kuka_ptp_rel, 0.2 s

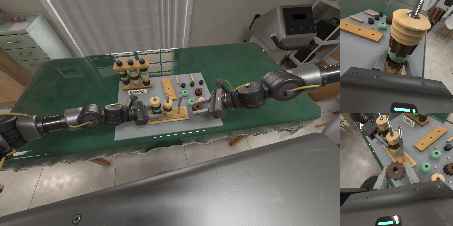R joints 110 68 -141 142 -10 -17 -103, 395 -209 144, 37 67 -64, 87 -49 0, 45. L joints 66 32 -101 108 -7 -6 -117, 471 -39 68, 16 -90 -42, -99 -17 0, 45. Torso joints 682. Camera 117 -17 599, 52 -13 -84, -24 -97 0

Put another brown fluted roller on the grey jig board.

R: PTP_REL {A1 -10.45, A2 1.00, A3 4.94, A4 -2.25, A5 2.46, A6 -1.17, A7 -5.66}
R: GRIP(42.5)
L: PTP_REL {A1 0.26, A2 0.09, A3 0.20, A4 0.32, A5 -0.30, A6 -0.14, A7 0.33}
L: GRIP(34.7)
SET_torso({t1 -3.1})
